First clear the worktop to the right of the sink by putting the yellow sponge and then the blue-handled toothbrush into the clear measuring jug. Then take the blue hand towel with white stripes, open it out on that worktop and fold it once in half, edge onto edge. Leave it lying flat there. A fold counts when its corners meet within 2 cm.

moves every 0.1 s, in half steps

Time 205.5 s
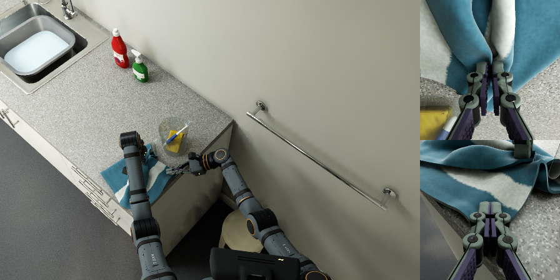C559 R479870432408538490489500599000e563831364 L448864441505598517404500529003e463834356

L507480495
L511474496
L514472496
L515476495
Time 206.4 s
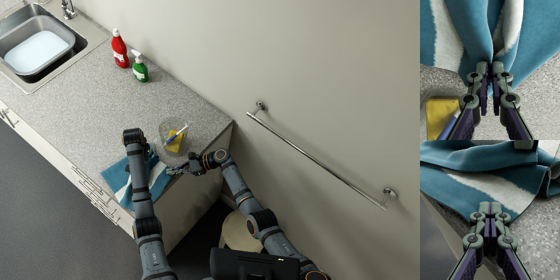C559 R479870432408538490489500599000e563831364 L451859440505599516404500529003e465833357

L507492495504502498500
L514486493507506498500
L525480490512512495500
L533476487515516495500
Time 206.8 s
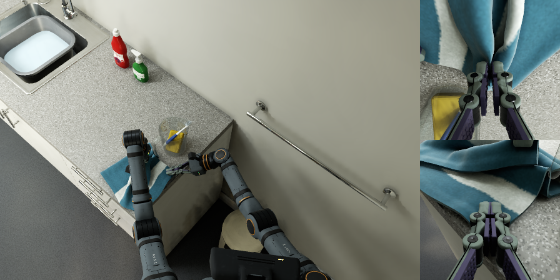C559 R479870432408538489489500599000e563831364 L453857439506598520405500532003e464835356

L542480486517520493500
L547484486517522493500
L551490484514522493500
L551494484511522494500
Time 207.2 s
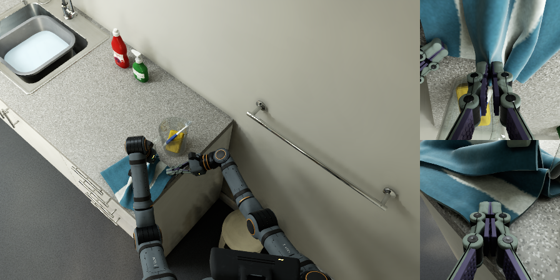C559 R479870432408538489489500599000e563831364 L460854437513595528410499543003e465842352

R507492495 L549500484508522494500
R511486496 L543504487508520494500
R520478499 L533506489507516495500
R531472498 L524504491505510497500
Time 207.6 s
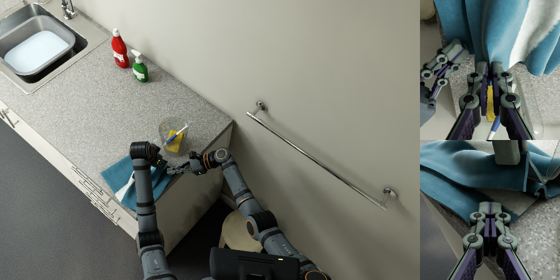C559 R480869432408538489489500599000e564833363 L467855435519593531415500553003e466846349

R548470500 L515500495
R564472500 L510500495501504499500
R569478500
R564482500
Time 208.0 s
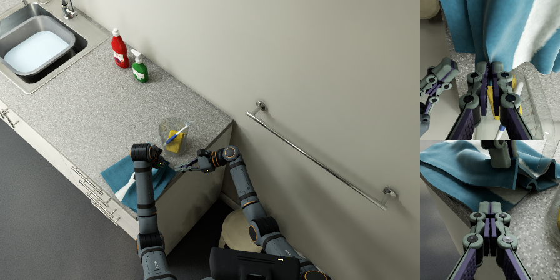C559 R489864433408539490489500599000e567840361 L469856434521592532416500555003e467847348

R544488499
hold
hold
hold
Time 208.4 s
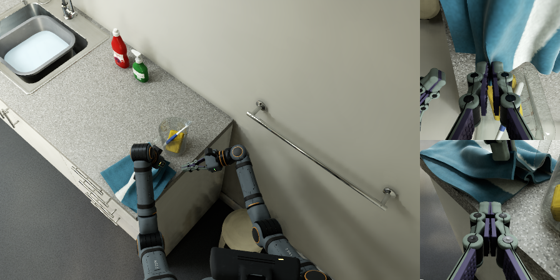C559 R495863433408538490489500599000e569842360 L469856434521593532416500555003e467847348

hold
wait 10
L511498494499504501500
L519500490497508503500
L528504487497510503500
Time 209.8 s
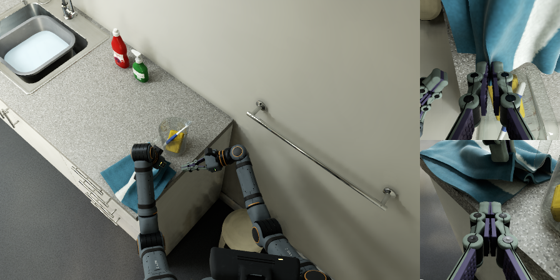C559 R495863433408538490489500599000e569842360 L470856434521593531417500556003e468847348

L530510487499512504500
L525516490497510503500
L515522495495508506500
L511530499489504506500
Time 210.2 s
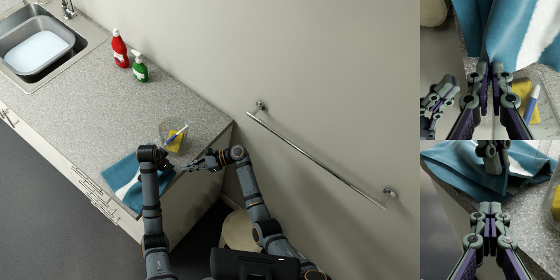C559 R495863433408538490489500599000e569842360 L474859432520594528421499561003e471849348

L506536502486502509500
L502534504488500508500
L499528504493498505500
L496520504497498503500
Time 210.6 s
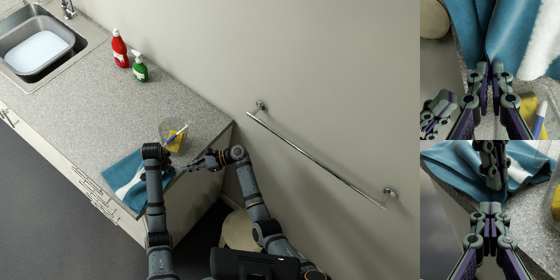C559 R495863433408538490489500599000e569842360 L475864433517596521421500561003e474848350

L493516505499498501500
L495510503
L497504503500498500500
L500502500
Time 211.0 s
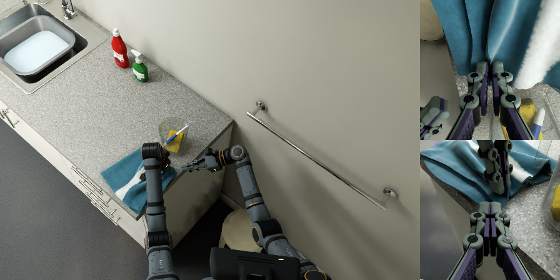C559 R495863433408538490489500599000e569842360 L473867434516597520420500560003e474847350

hold
hold
hold
L503488497
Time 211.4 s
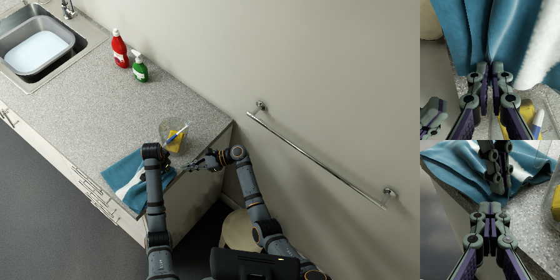C559 R495863433408538490489500599000e569842360 L473868434516597521420500560003e474848350

L507480495501500501500
L515478489
L522486484
L520494483503502500500
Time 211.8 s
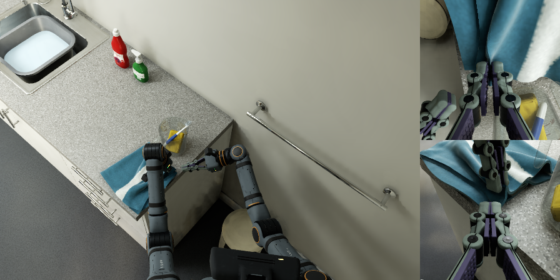C559 R495863433408538490489500599000e569842360 L476865433515596521419499559003e475848349

L515498489
L505506494500502500500
L501510499497500500500
L497512500
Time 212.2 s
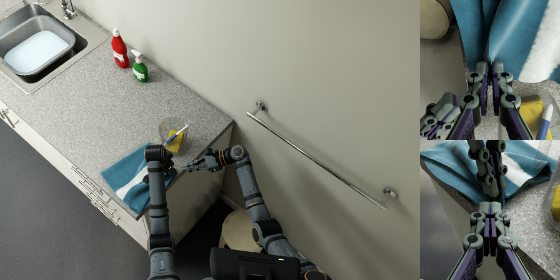C559 R495863433408538490489500599000e569842360 L477866432515597521420500560003e476849348

L496510502499500501500
hold
hold
hold
R509486492499498504500
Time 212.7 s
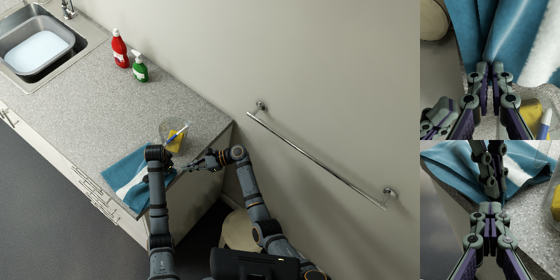C559 R495863433408538490489500599000e569842360 L476867433515597521420499560003e476849348

R519472487499494507500
R532454482498490511500
R538442478497486516500
R542434476497486519500
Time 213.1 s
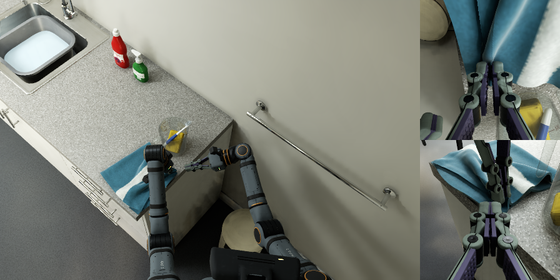C559 R499857431407533485484500599000e572844360 L476867433515597521420499560003e476849348

R541434475497486519500
R535446478498488514500
R527458481498488511500
hold
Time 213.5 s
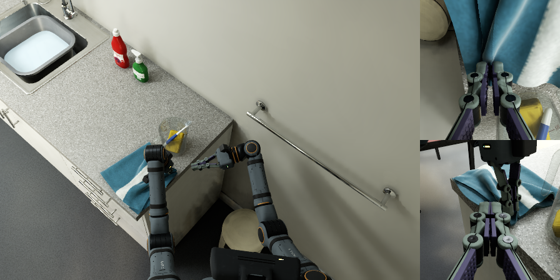C559 R505847427405524478477500597000e575845360 L476867433515597521420499560003e476849348

R508488494499496504500
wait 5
R500496497
hold
hold
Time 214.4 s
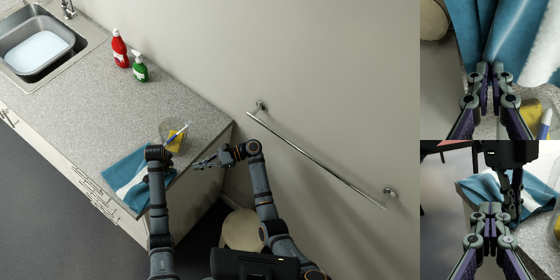C559 R506846427405522476476500597000e576844361 L476867433515597521420499560003e476849348

hold
L498490496501502499500
L497480495504502496500
L497470492508504494500
L502466486512504492500
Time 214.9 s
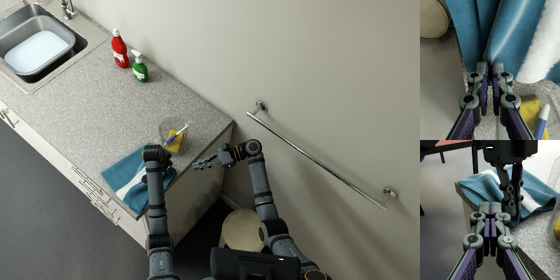C559 R506846427405522476476500597000e575844361 L475866432516596522420500560003e474849348

L507468477516504490500
L515472471516504490500
L516490476508504494500
L511508488499502499500
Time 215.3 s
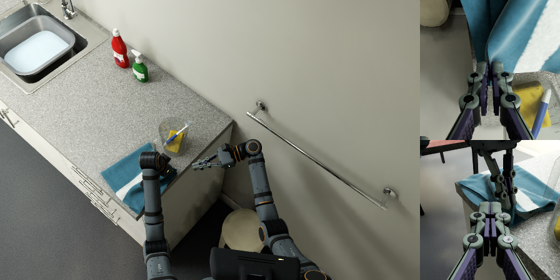C559 R505846427405522476475500597000e575844361 L477860428522593531421498561003e472853344

L507522498492500503500
L502526504491498508500
L495522509489496509500
L489518512488496508500
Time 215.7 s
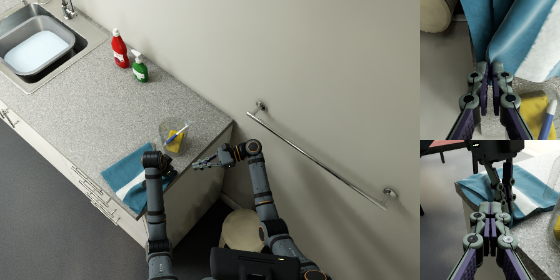C559 R505846427405522476476500597000e575844361 L477865429519595526421499561003e474853345

L484512515489498506500
L482510514493500505500
L484506512497500503500
L488504508
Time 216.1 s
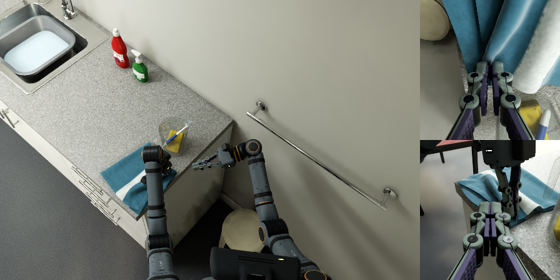C559 R505846427405522476476500597000e575844361 L474867432516597521420500560003e474850348

L492500503
L497500500500500500500
hold
hold
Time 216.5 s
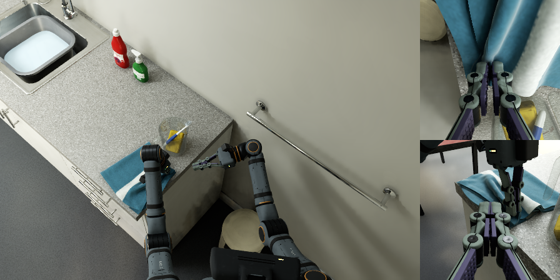C559 R506846427405522476476500597000e575844361 L473867433516597521420500560003e473849348

L501498499
hold
L501498499500500500519
hold
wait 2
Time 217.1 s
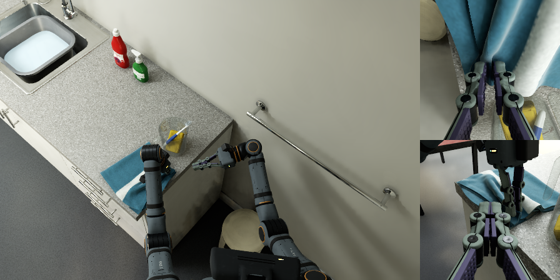C559 R506846427405522476476500597000e575844361 L473867433516597521420500560008e473849348

hold
hold
hold
hold
L501488496503502500500
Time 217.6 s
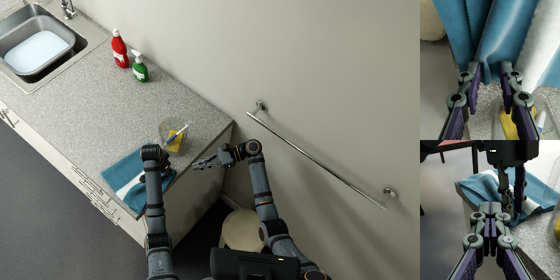C559 R505846427405522476476500597000e575844361 L473867433516597521420500560022e473849348

L501478496505502497500
L497462495510500495500
L491452495512498492500
L471446496514492491500
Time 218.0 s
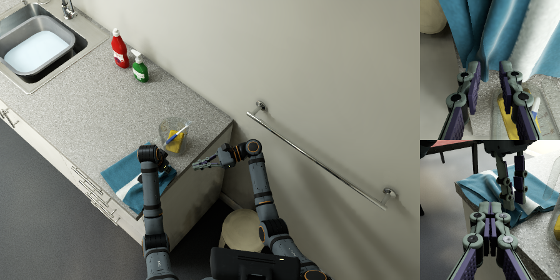C559 R506846427405522476475500597000e575844361 L473862432518595525420500560022e471849348

L450446499515486489500
L434458506518478489500
L424472513518474489500
L422486527516472490500
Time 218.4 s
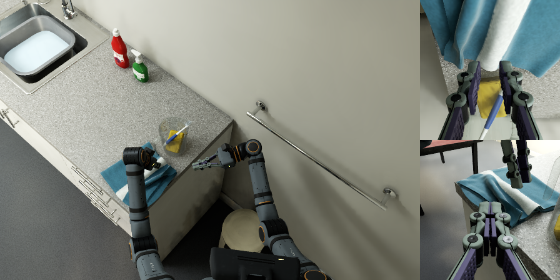C559 R505846427405522476476500597000e575844361 L461855434521590538413500549022e461848345

L426494541515474492500
L437498554514476493500
L447502557512478495500
L459504552510480498500
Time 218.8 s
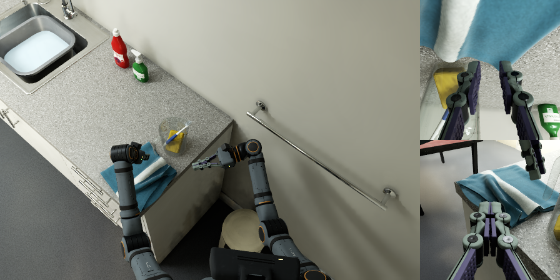C559 R505846427405522476476500597000e576844361 L451855442519587546407501537022e455844346

L470508546508484499500
L482508535507488501500
L490506526504492501500
L498502514
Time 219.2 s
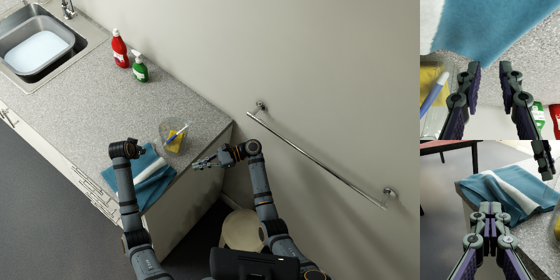C559 R505846427405522476476500597000e575844361 L446857450516585550404500529022e455841348

hold
hold
hold
R483506504501502496500 L503500497500500500478
R464518514502506491500 L503502500
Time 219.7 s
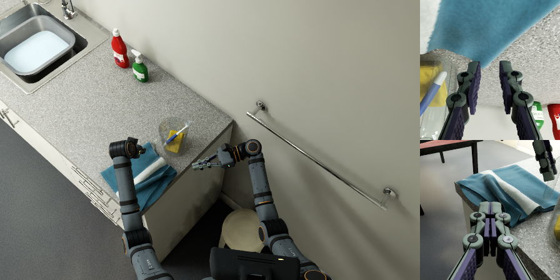C559 R505846427406523476476500597000e575844361 L446857450515585551404500529022e456841348

R439532524502512486500 L503508503500502500500
R425544527503516481500 L502512504500504500500
R422552525504518480500 L504516504501506501500
R429558517504518480500 L506520505501506501500
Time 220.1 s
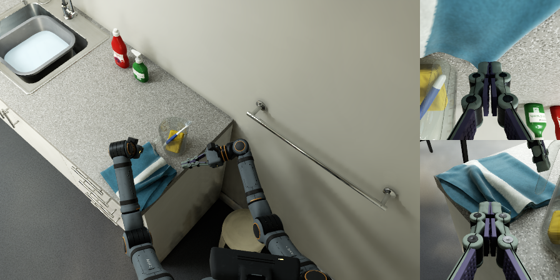C559 R493853432407532484483501599000e569838363 L446859451516585550405500531000e456840349

R445560508505514486500 L507522507500506500500
R460558500 L506524508500506500500
R474552496 L506524508500506500500
R486544495 L506524508501506501500
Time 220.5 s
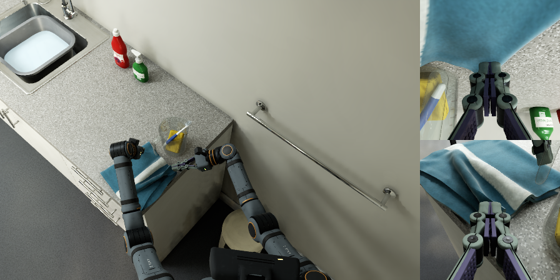C559 R484864433408538489488500599000e565835363 L447864453518585550406500534000e457840349

R494534495 L507520507501506501500
R500522494 L506516505500506500500
R502514494 L503510503500504500500
R504508496 L503506500
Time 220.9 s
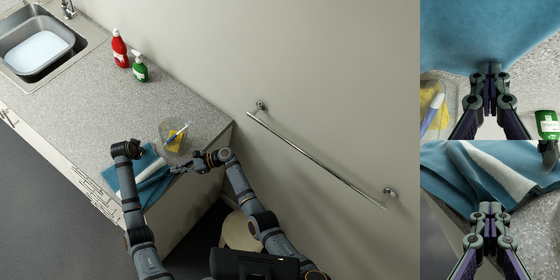C559 R483869433408538490489500599000e565833364 L447867454520585549407500537000e458840350

L504504498
hold
hold
L501498499
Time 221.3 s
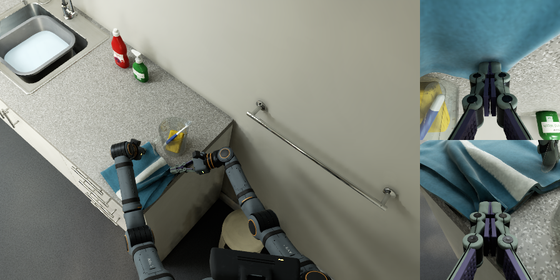C559 R483869433408538490489500599000e565833364 L448868454520585549407500538000e458840350

hold
L501498499
L501500501500502500500
L500502503
L500502506500502500500
L499502507500502500500
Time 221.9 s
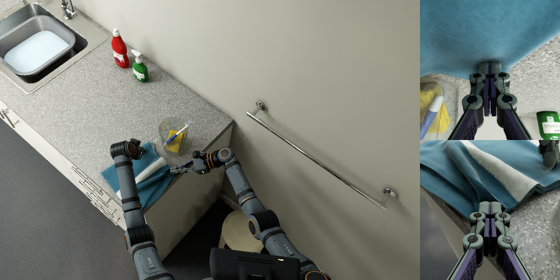C559 R483869433408538490489500599000e565833364 L447869455521585549408500539000e458839351

L495500509
L489500509
L482498508
L475498507
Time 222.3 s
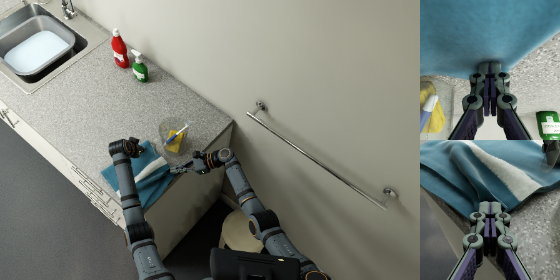C559 R483869433408538490489500599000e565832364 L446868457521585549408500540000e458836353

L469498508
L466498505
L467498501
L472498499
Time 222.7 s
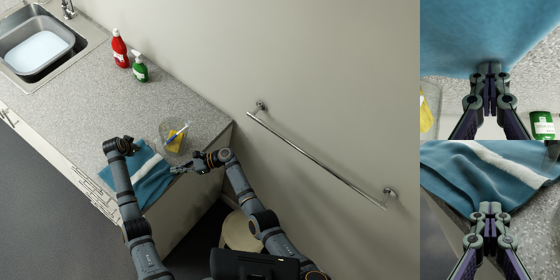C559 R483869433408538490489500599000e565833364 L441868458521585549408500540000e456831354

L479498497
hold
L497498497
hold
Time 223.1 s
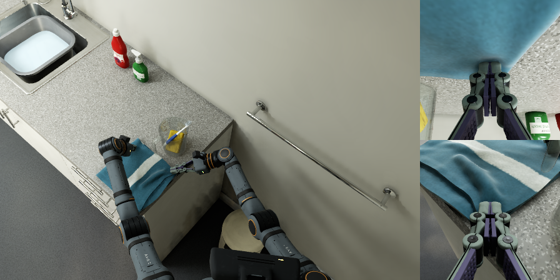C559 R483869433408538490489500599000e565833364 L437868458521585549408500540000e454829355

hold
hold
L503486497500498500500
L502474494
L501460490
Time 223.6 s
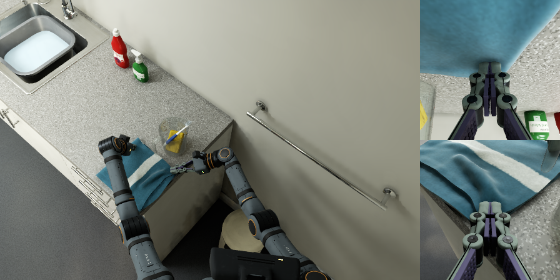C559 R483869433408538490489500599000e565833364 L437867458521585549408500539000e454829355

L503452481499498501500
R502500494 L511450457497502503500
L524452428495508503500
L535458394492516503500
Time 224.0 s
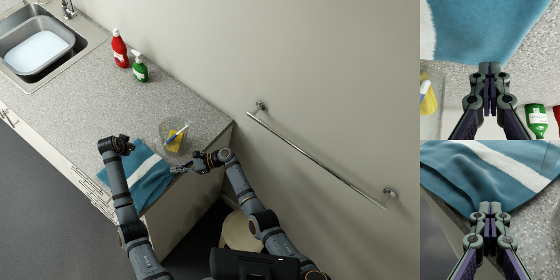C559 R483869433408538490489500599000e565833364 L438859452520586548408499539000e453834351

L544464371489520504500
L545476364489522504500
L544484365488524505500
L540496376486522504500
